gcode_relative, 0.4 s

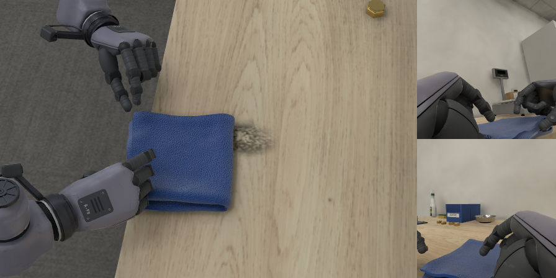R 505 -25 39, 18 75 -64, 87 19 46, 24, tips 15 19 124, 23 74 126, 5 43 74, -11 40 66, -27 37 59. L 474 96 36, 40 -80 -45, -64 11 -76, 12, tips 15 -27 125, 22 -65 126, 5 -44 74, -11 -40 66, -27 -37 59. Base. Camera 726 -521 918, -11 53 -84, 98 17 -2

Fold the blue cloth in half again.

T1 G91 G1 X0.0 Y0.0 Z0.0 A0.0 B0.0 C0.0 S24.2
T2 G91 G1 X-11.5 Y1.0 Z5.6 A0.0 B0.0 C0.0 S12.4
